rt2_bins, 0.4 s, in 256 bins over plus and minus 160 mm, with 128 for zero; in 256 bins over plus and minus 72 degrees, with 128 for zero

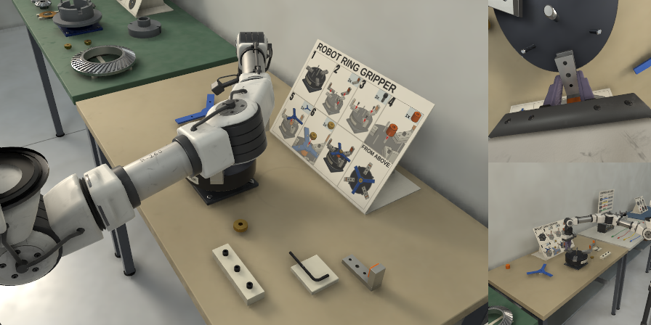R 808 310 130, 1 1 -100, 0 100 1, 28. Base. Camera 276 -556 796, 41 68 -61, 86 -51 1

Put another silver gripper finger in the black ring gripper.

0 128 128 121 128 128 128 255 128 128 128
